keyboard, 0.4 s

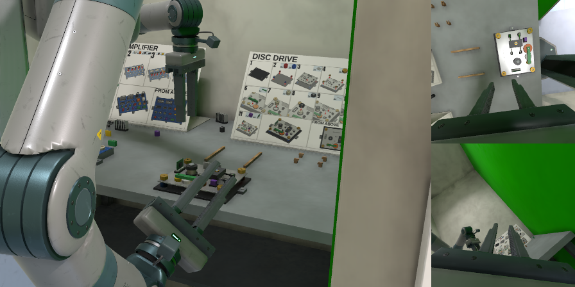R 12 343 851, 54 -46 71, 72 69 -10, 30. L -73 353 1305, 0 100 0, -42 0 -91, 50. Base. Camera 512, 0 31 95, 100 -1 0

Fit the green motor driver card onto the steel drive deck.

L> d6 r15 w27
